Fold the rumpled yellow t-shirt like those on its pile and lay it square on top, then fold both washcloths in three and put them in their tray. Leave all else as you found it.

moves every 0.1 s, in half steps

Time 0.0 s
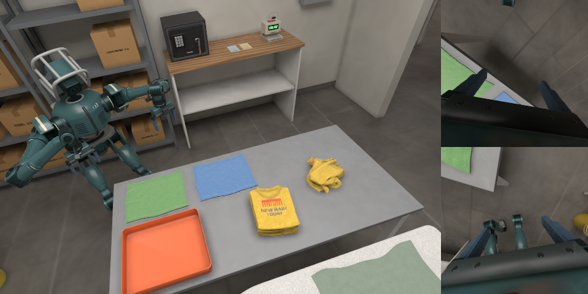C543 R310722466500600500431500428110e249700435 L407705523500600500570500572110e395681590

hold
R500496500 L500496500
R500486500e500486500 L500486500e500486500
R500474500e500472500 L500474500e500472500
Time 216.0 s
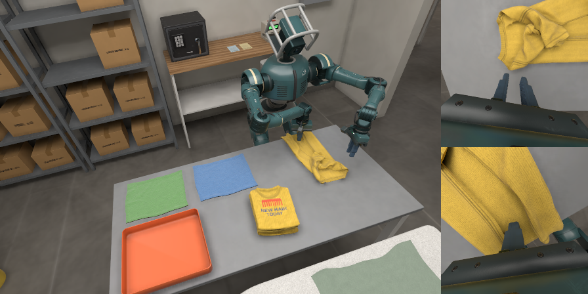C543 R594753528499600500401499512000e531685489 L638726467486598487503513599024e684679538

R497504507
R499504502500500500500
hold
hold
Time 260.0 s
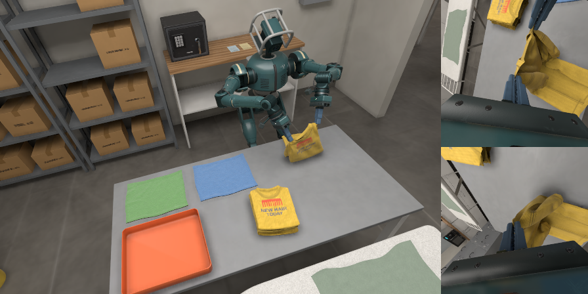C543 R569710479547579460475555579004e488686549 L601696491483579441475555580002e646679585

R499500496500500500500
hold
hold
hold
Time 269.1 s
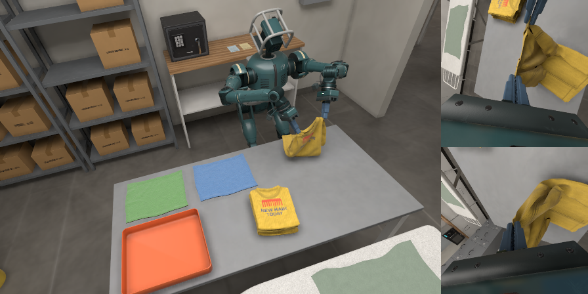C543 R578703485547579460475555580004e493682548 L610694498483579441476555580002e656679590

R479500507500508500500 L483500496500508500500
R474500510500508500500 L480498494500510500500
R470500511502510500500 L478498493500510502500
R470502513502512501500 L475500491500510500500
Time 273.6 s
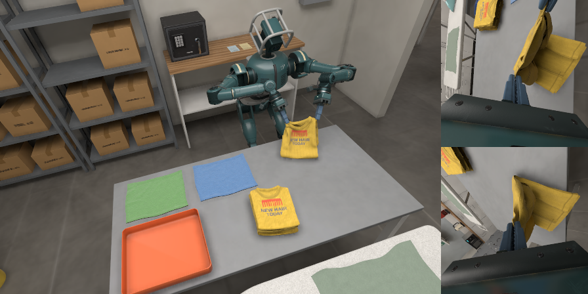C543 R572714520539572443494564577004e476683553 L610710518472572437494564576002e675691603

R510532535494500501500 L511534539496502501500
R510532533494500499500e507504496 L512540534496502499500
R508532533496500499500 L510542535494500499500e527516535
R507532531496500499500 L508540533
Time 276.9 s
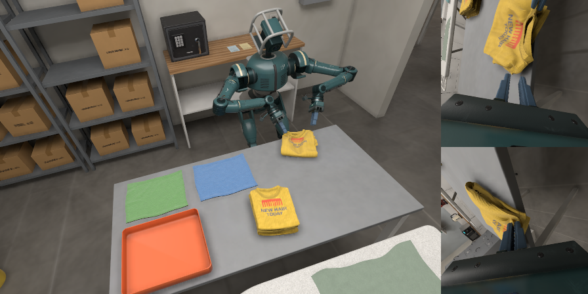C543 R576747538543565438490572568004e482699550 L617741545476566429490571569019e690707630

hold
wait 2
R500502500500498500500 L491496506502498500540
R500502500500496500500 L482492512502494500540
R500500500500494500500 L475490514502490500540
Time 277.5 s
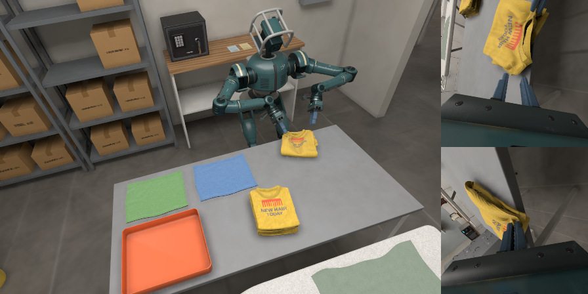C543 R576747538544565438489572568004e481699550 L615740546477567429489571570030e689707628

R500500500500494500500 L472492513502488501540
R498502500500494500500 L477496505502488501540
R498502500500494500500 L481500498504490499540
R500500502500492500500 L485506489502492500540
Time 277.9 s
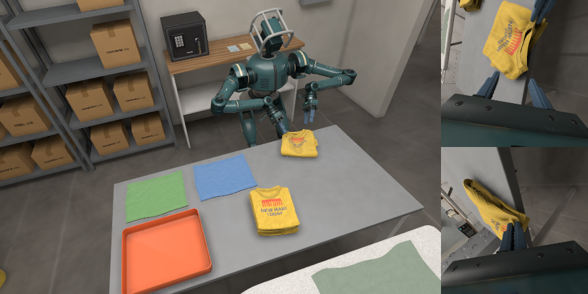C543 R576748538547565440486572568004e479699551 L610739548483568429483569570066e686709620

R502500501500492500500 L487514480502494500540
R500500500500492500500 L488522476502496500534
R500500498500492500500 L489524472500496500500
R500500500500494500500 L489528470500496500500
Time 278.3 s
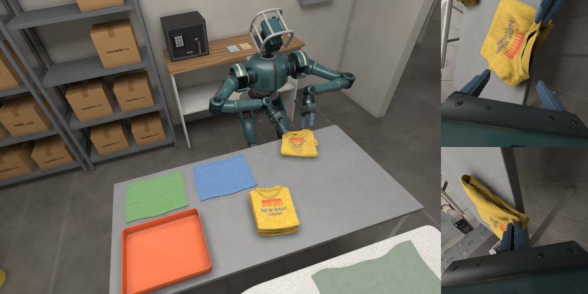C543 R576747539551565444481572567004e476698552 L607743542486569429480569570102e682711615

R498500500500494500500 L491532469
R498500500500494500500 L494528473500498502500
R500500500500496500500 L497522478500496502500
L499514488500498500500
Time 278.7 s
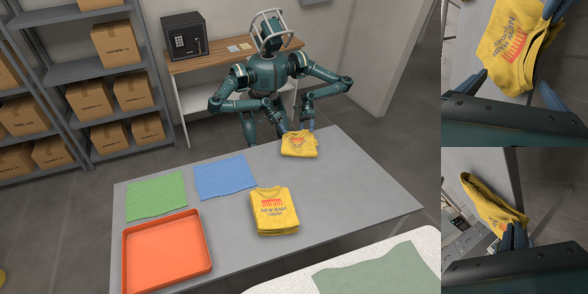C543 R576747539553565445479572566004e475698553 L605749536488569429478568570109e679715611

hold
hold
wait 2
L500506500
L500512500
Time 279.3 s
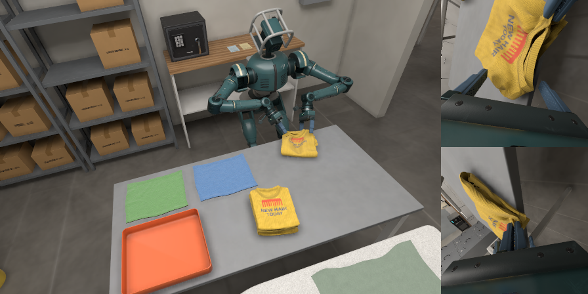C543 R576747539553565446479572566004e475698553 L605750536488569429478568570109e678716611

L500518500
L500522500e500504502
L500526502
L502524500
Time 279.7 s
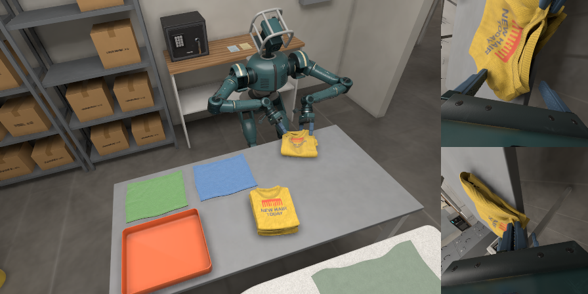C543 R576748539553565446479572566004e475698553 L605755536488569429478568570109e678717612

L502522500
L502514500
L500508500
hold
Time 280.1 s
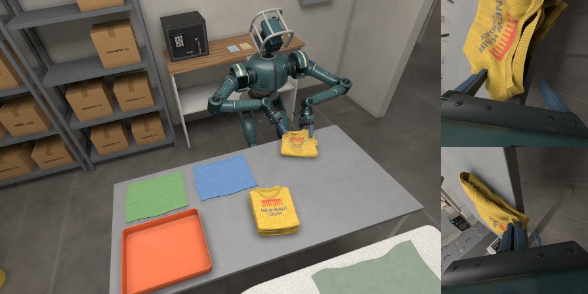C543 R576748539553565446479572566004e475698553 L606758536488569429478568570110e678719612

hold
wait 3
L500502500
L500504500
hold
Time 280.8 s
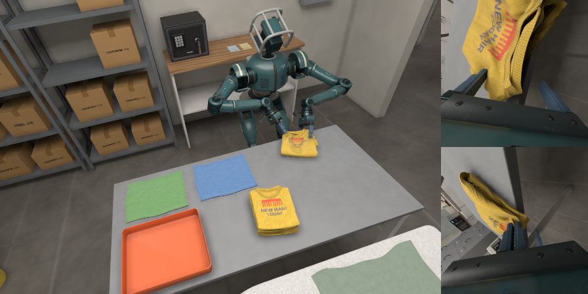C543 R576748539553565446479572566004e475698553 L606759536488569429478568570110e678719612

L500504500
hold
L500504500
hold
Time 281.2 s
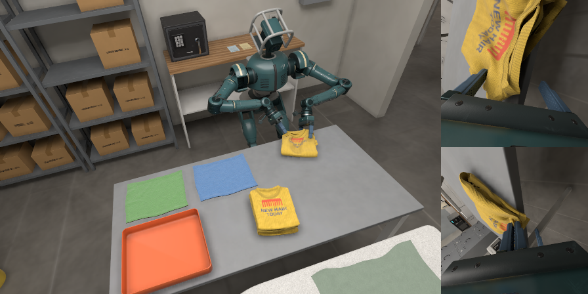C543 R576748539553565446479572566004e475698553 L606759536488569429478568570110e678719612

hold
L500502502
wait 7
L500502500
L500504500
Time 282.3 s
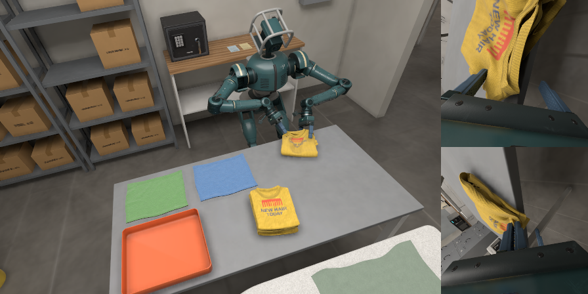C543 R576748539553565446479572566004e475698553 L606759536488569428478568570110e678720613

hold
hold
L500504500
hold
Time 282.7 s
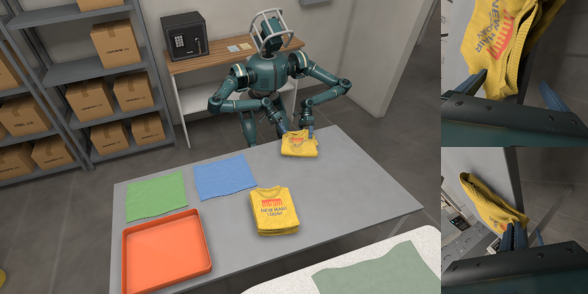C543 R576748539553565446479572566004e475698553 L606760536488569428478569569110e678720613

L500504500
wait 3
L501504504
L502504508
L503504512
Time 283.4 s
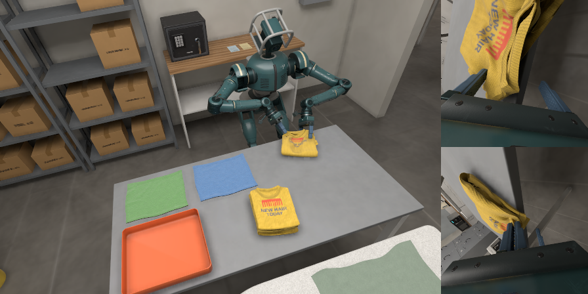C543 R576748539553565446479572566004e475698553 L606760537488568428478569569110e678720613

L505504513502498501500
L506504515
L505504519
L505504521
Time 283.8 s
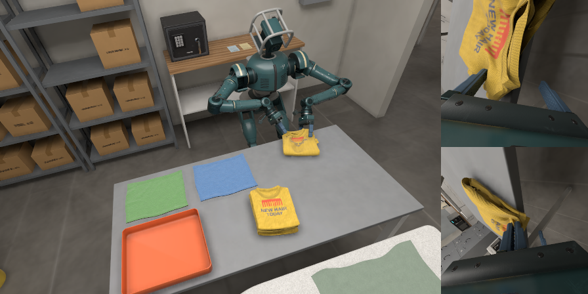C543 R576748539553565446479572566004e475698553 L607760539488569428477569569110e680720615

L505504521504500499500
L505504521
L503504522
L502504524
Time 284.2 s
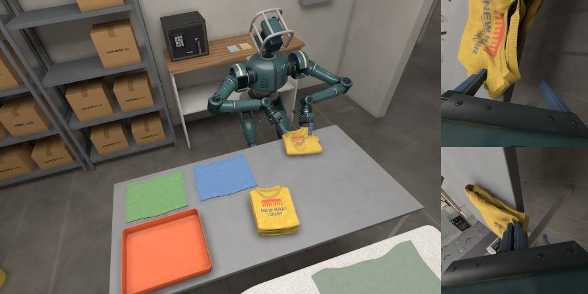C543 R576748539553565446479572566004e475698553 L607760545488569429478568570110e681720618

L503504524
L501504522
L501504520
L500504518
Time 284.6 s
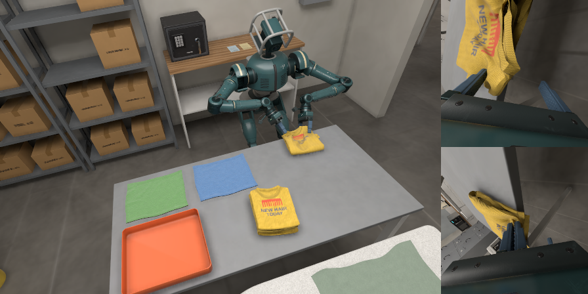C543 R576748539553565446479572566004e475698553 L608760549488569429478568570110e682721620

L500504516
L499504515
L501504512
hold
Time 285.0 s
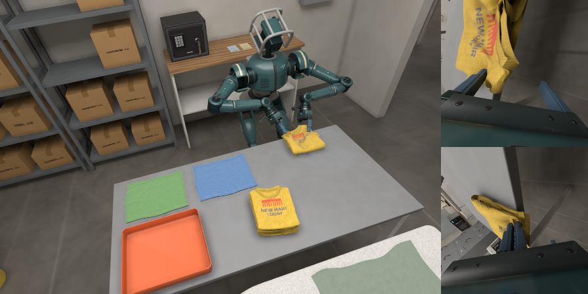C543 R576747539553565446479572566004e475698553 L608760552488569429478568570110e683721622

L499504502
hold
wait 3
L500504502502500501500
R500500500500500500515
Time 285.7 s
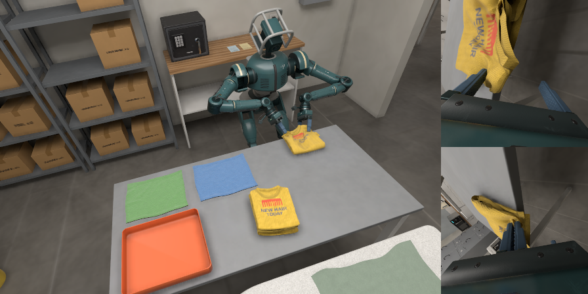C543 R576747539553565446479572566004e475698553 L607760552488569429478568570110e683721622

R497496505 L500502502
R493490512 L500500500
R488484519502500501500 L501496498
R485480522 L501494498
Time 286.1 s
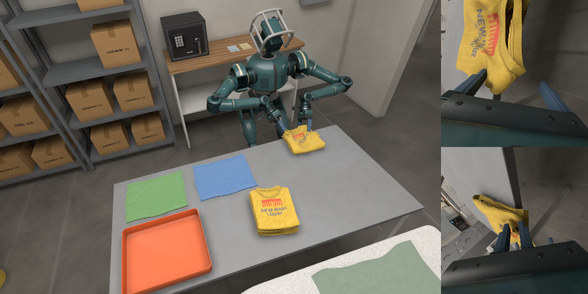C543 R574745542552566446478571567019e473697553 L608760552488570429478568570110e683721622

R484482520 L501494498
R490484517502498500500 L500494498
R494490512
hold
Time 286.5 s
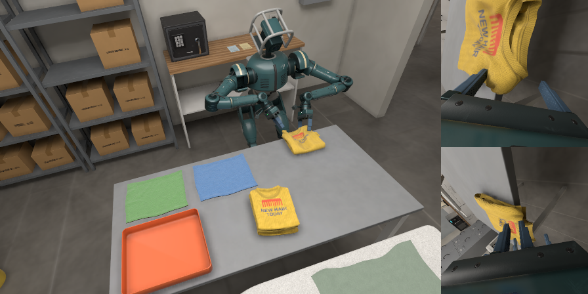C543 R572742545553566447478571567019e471695555 L608759552488570429477567570110e683720621

hold
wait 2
R505506495502500500540 L501492494500500500460
R508512492502500501540e507498494 L504486489498500500460
R506514492502500501540e511496495 L503484487498502500460
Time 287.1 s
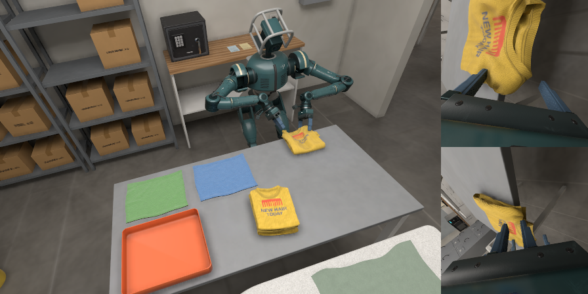C543 R573743544553567448478570568030e472695554 L608757551488569429477568570109e683719621

R507514494502502500540 L503484487
R507514494502500500540 L503482487
R506514492500500500540 L503484487500500500460
R508512492500500500535 L503484487500500500460
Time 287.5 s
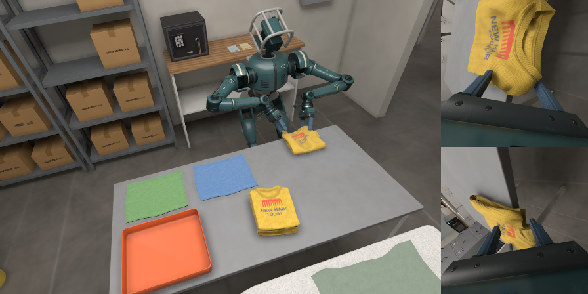C543 R574746542553568448478569569066e473696553 L609753548487569429478568570086e683717620

R508512492502500500500 L505484487500500500460
R508512492 L507484486498500500490
R506512492502500501500 L506486488500500500490
R505508495 L504490493500500500490
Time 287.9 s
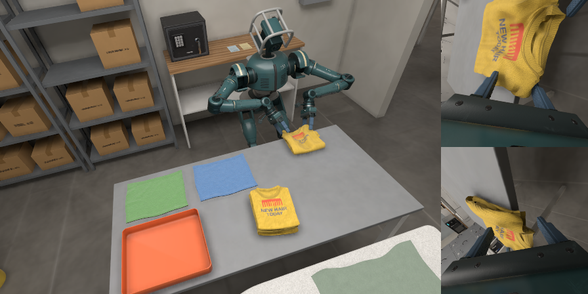C543 R576749541552569449478568570092e475697552 L610750545487569429478568570067e684715619

L501496498500500500460
L500500500500500500460
L500500500500500500460
L500500500500500500490
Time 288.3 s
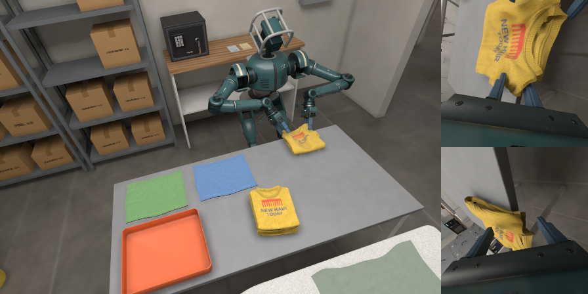C543 R576749540552569450478568570092e475697552 L610749545487569429478568570031e684715619

L500500500500500500490
L500500500500500500490
L500500500500500500490
L500500500500500500491
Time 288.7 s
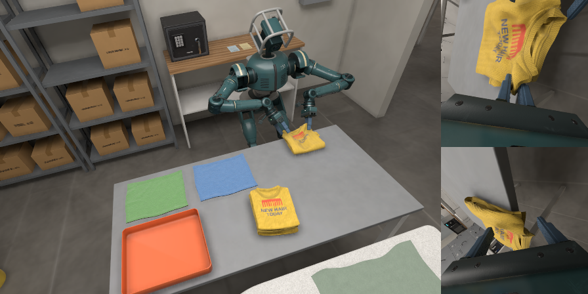C543 R576749540552569450478568570092e475697552 L610749545487569429478568570015e684715619

L500500500500500500491
L500500500500500500491
L500500500500500500495
L500500500500500500495
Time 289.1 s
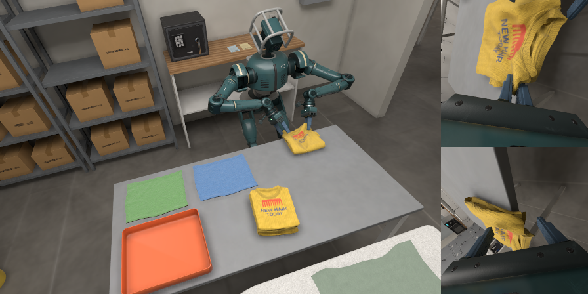C543 R576749540552569450478568570092e475697552 L610749545487569429478568570010e684715619

L500500500500500500495
hold
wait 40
R500506500
R500512500
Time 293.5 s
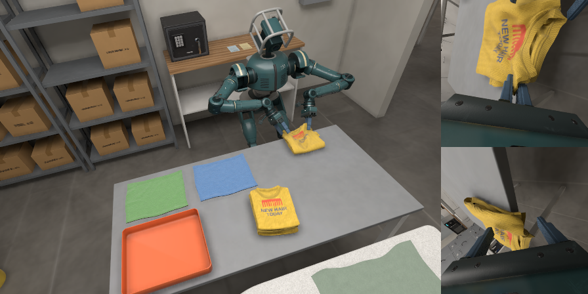C543 R576750540552569450478568570092e475698552 L610749545487569429478568570009e684715619

R498518499
R498520499
R496524499500500498500
R495524497
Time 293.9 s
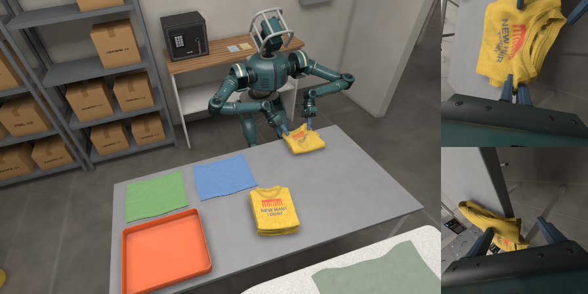C543 R576755540553568450478568570092e475701553 L610749545487569429478568570009e684715619

R498520499
R500512500
R500506500
hold
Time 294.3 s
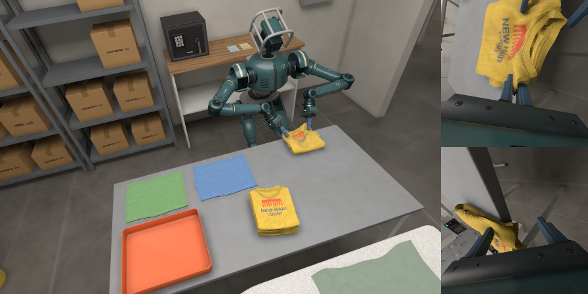C543 R575757540553568449478568570092e475703553 L610749545487569429478568570009e684715619

hold
hold
R503492495500498500460
R506486488500498500460
R505482487500500500460
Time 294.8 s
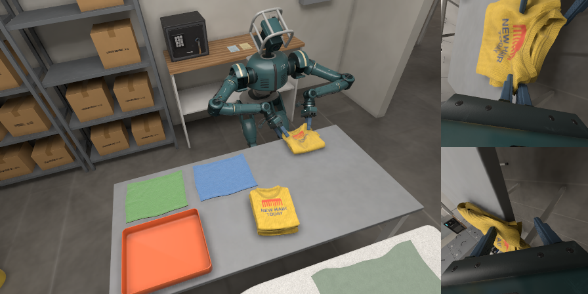C543 R576755538553568450478568569075e474702553 L610749545487569429478568570009e684715619

R507482488500500500460
R507482488500500502460
R506482488500500502460
R506482488500500500490e503482497
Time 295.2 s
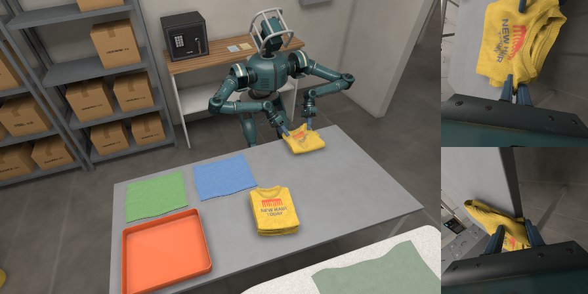C543 R577751536553569450477568570039e476699552 L610749545487569429478568570009e684715619

R506484488500500500490e503482497
R502490491500500500490
R499498496500500500490
R500500500500500500490
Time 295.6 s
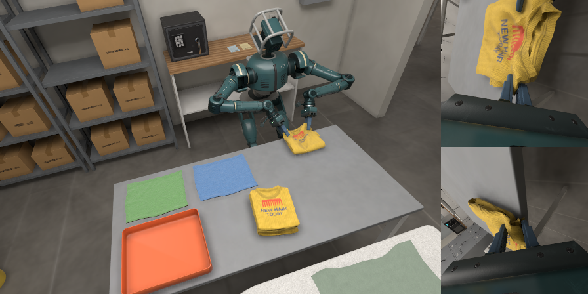C543 R578750534553569450477568570031e476697552 L610749545487569429478568570009e684715619

R500500500500500500490
R500500500500500500490
R500500500500500500490
R500500500500500500492
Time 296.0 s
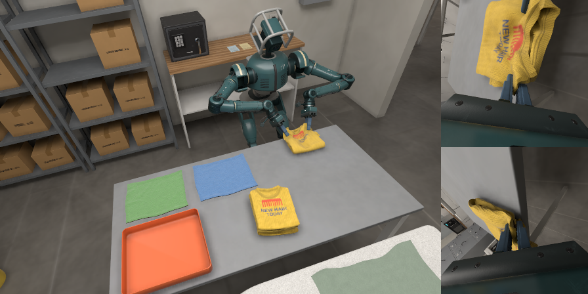C543 R578750534553569450477568570012e476697552 L610749545487569429478568570009e684715619

R500500500500500500494
R500500500500500500495
hold
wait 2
R500490498 L500490498498500499500
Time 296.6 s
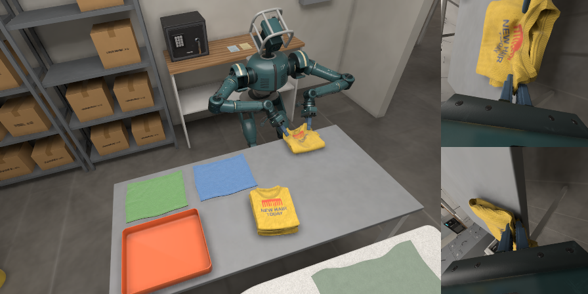C543 R578749534553569450477568570008e476697552 L610749545487569429478568570009e684715619

R499478494498500499500 L500478498
R498466492496502499500 L501466496496500499500
R500462490 L504460491
R502458489498500500500 L507454488498498499500
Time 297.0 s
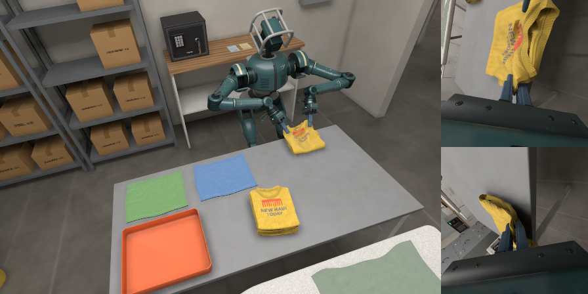C543 R578742532553567448478570568008e475694552 L611741543488567427478570568009e684712618

R501454485 L507452486
R502452483e501466504 L507452486500500500500
R506454480502500501500 L507454484502500501500e500466490
R508456480504500501500 L508460482504500501500e503468493
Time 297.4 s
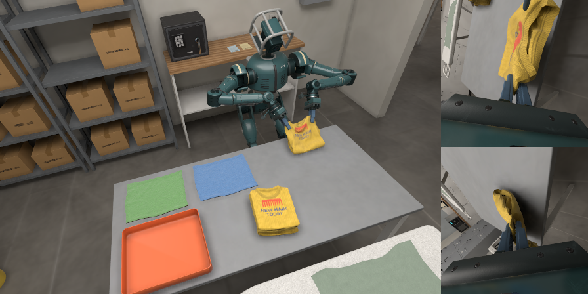C543 R579731529552568449478569569008e475687553 L612731540488568428478569569009e684706616

R506462480504500501500 L508464482504500501500
R506472482 L507470484502500501500
R505480485502500501500 L505478487
R502488489 L504488491
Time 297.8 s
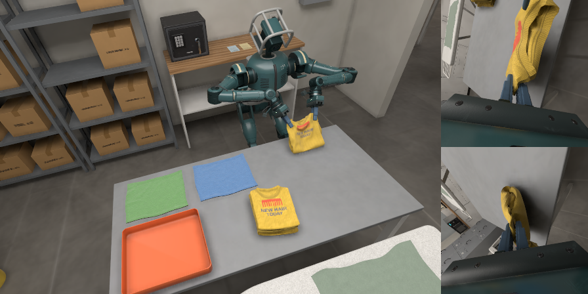C543 R580726525552570451477567571008e476683553 L614725536487569429477567570009e683702614

L501496498500500500500
hold
hold
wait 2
R501492496 L502490491
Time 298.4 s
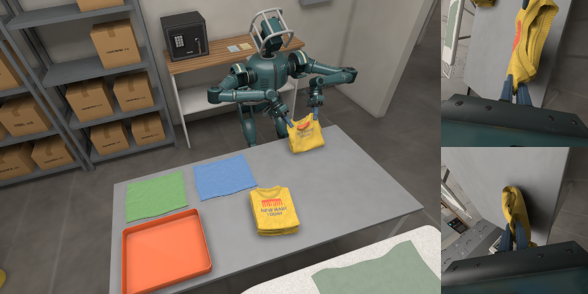C543 R580725525552570451477567571008e476682553 L614725536487570429477567570009e683702614

R504482489 L504480483
R506474482 L504474481
R507470478 L505470478
R509464475 L506464472
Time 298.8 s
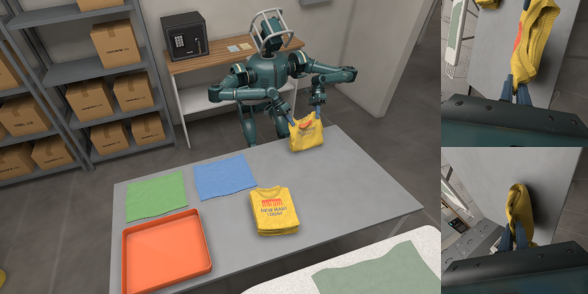C543 R581719520552570451477567571008e478680553 L615719531487570429477567571009e682699612

R508460472 L509460467
R510458465 L512458464500500500500
R512454462 L512458462
R513448460500502498500 L511454460
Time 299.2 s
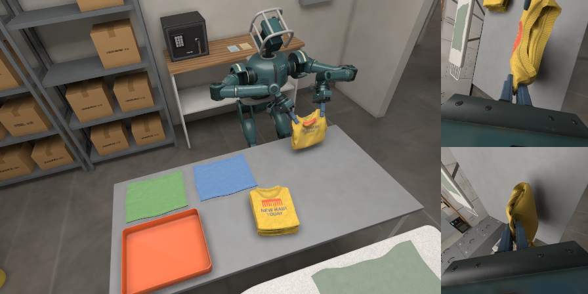C543 R583711514552570451477567571008e481677553 L617711524487570430477567571009e679695608

R513444460 L511450460
R513446460 L513448460
R513448458 L513452460
R511458458 L515460458
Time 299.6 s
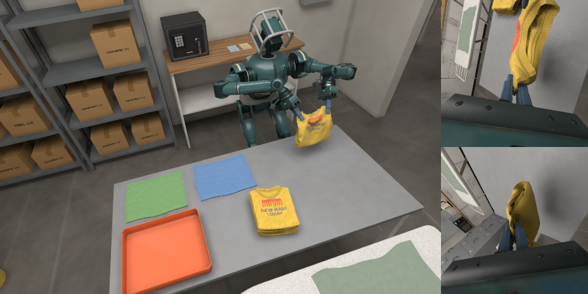C543 R587698503552570450478567571008e486673552 L620699514487570430477567571009e675690604

R511464458 L516466455
R510472457 L514472456
R508478457498500500500 L512474456
R509484461e526492498 L511480458
